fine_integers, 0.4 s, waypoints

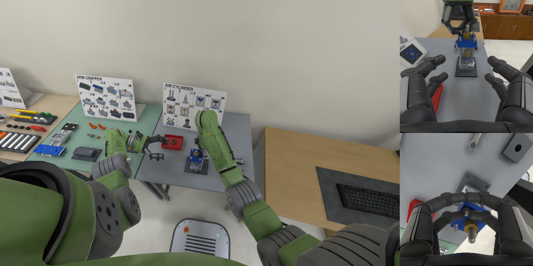R 491 43 148, 0 1 -100, -87 -50 -1, 0, tips 18 -7 130, 18 4 130, -18 11 131, -18 -12 131. L 461 259 160, 0 -97 -26, -100 0 0, 72, tips 18 44 147, 18 -44 147, -18 -43 147, -18 44 146. Base. Camera 107 13 843, 58 8 -81, 14 -99 0
49080,4267,14825,-27120,15732,-1,0,1824,-681,13001,1842,442,13017,-1842,1132,13091,-1842,-1217,13091,46136,25877,15951,13969,-13974,10751,7223,1842,4401,14658,1842,-4421,14673,-1842,-4340,14689,-1842,4434,14637,0,0,0

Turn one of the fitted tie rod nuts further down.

48562,4025,14763,-24909,19191,-5,0,1827,73,12500,1842,-811,12218,-1842,-232,12303,-1842,219,12261,46133,25897,15943,14034,-14025,10749,7269,1842,4387,14658,1842,-4432,14673,-1842,-4372,14690,-1842,4394,14716,-3,5,2
